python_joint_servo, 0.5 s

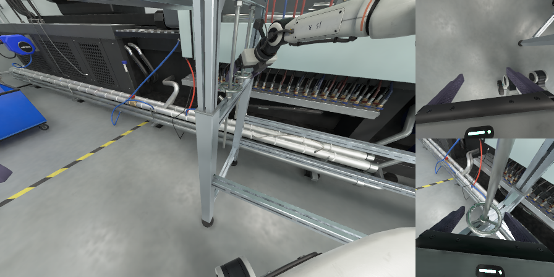R joints -46 147 26 64 -50 32 11, 742 -398 800, 74 -2 -67, -2 -100 0, 117. L joints -29 125 46 98 -59 96 -149, 416 348 789, 0 0 -100, 0 -100 0, 128. Torso joints 22. Camera 150 -28 1000, 72 -25 -65, -33 -94 0
right.servo_j([-0.811, 2.557, 0.450, 1.113, -0.880, 0.560, 0.193])
right.gripper.move(0.117)
left.servo_j([-0.510, 2.173, 0.807, 1.709, -1.026, 1.683, -2.592])
left.gripper.move(0.128)
torso.move(0.022)

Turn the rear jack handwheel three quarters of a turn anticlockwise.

right.servo_j([-0.930, 2.559, 0.759, 1.118, -1.551, 0.862, 0.921])
right.gripper.move(0.086)
left.servo_j([-0.509, 2.172, 0.806, 1.711, -1.028, 1.682, -2.591])
